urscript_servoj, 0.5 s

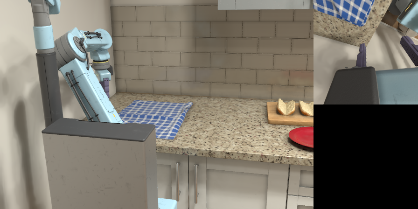R joints -90 30 -82 97 1 96 29, 423 247 1104, 0 0 -100, -82 -57 0, 72. Torso joints 460. Base. Camera -974 -384 1541, 91 27 -32, 27 -96 -3
servoj([-1.5646, 0.5320, -1.4320, 1.6851, 0.0225, 1.6800, 0.5086])
rq_move(0)
set_torso([0.460])
set_base([0.000, 0.000, 0.0000])

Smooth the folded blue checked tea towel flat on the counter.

servoj([-1.5734, 0.5240, -1.4370, 1.6862, 0.0188, 1.6803, 0.5095])
